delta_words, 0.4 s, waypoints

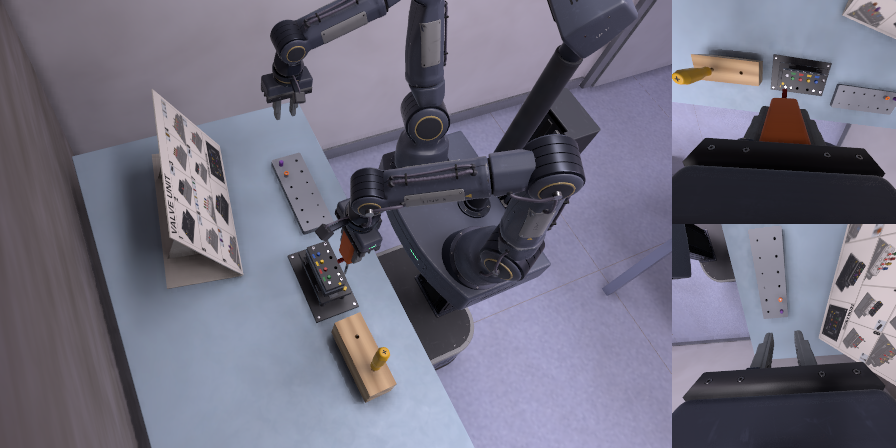R 7 1067 915, 0 100 0, -91 0 -41, 29. L 165 1059 547, 0 100 0, -45 0 89, 43. Base. Camera 1349, 11 86 49, 99 -12 0

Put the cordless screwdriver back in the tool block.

R right 0 L right 3 near 8 tipaway 0 close 11 B500500500
